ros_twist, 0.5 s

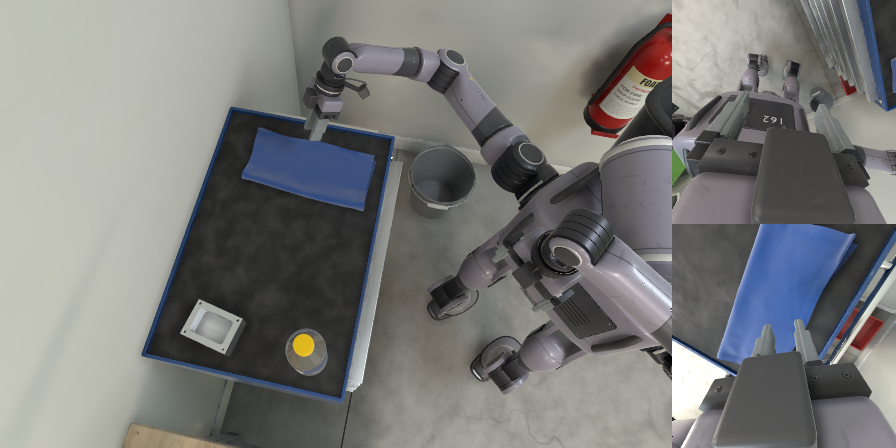R 355 -621 95, 42 10 -90, -20 -96 -19, 30. L 274 -55 293, 0 0 -100, 0 -100 0, 94. Camera 655 -55 1070, -20 -31 -93, -84 54 0

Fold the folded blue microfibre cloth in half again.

right_twist: {linear: {x: -0.100, y: 0.138, z: -0.020}, angular: {x: -0.48, y: 0.27, z: 0.86}}
right_gripper: {position: 0.030}
left_twist: {linear: {x: 0.000, y: 0.000, z: 0.000}, angular: {x: 0.00, y: 0.00, z: 0.00}}
left_gripper: {position: 0.094}
